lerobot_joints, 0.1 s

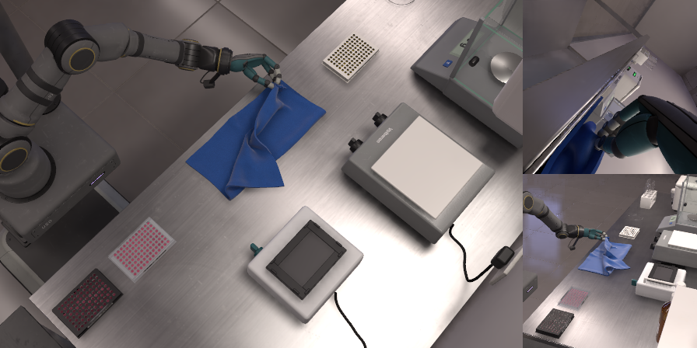R joints -86 53 -12 84 -119 49 64, 345 556 941, 99 -3 -15, 3 100 0, 0, tips 14 32 105, 18 44 106, 4 43 105. Torso joints 530. Camera 862 -77 2295, -26 30 -92, 74 67 1
{"j1.pos": -86.4, "j2.pos": 53.1, "j3.pos": -11.9, "j4.pos": 84.3, "j5.pos": -119.1, "j6.pos": 48.9, "j7.pos": 64.5, "grip.pos": 0, "thumb_x.pos": 14.1, "thumb_y.pos": 32.2, "thumb_z.pos": 105.0, "index_x.pos": 17.8, "index_y.pos": 44.3, "index_z.pos": 105.9, "middle_x.pos": 3.6, "middle_y.pos": 43.4, "middle_z.pos": 105.0, "t1.pos": 530.0}

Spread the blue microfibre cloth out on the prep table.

{"j1.pos": -87.1, "j2.pos": 55.4, "j3.pos": -12.2, "j4.pos": 82.9, "j5.pos": -120.3, "j6.pos": 50.4, "j7.pos": 64.8, "grip.pos": 0, "thumb_x.pos": 15.4, "thumb_y.pos": 54.7, "thumb_z.pos": 95.1, "index_x.pos": 16.2, "index_y.pos": 28.8, "index_z.pos": 98.8, "middle_x.pos": 4.0, "middle_y.pos": 37.8, "middle_z.pos": 101.7, "t1.pos": 530.0}
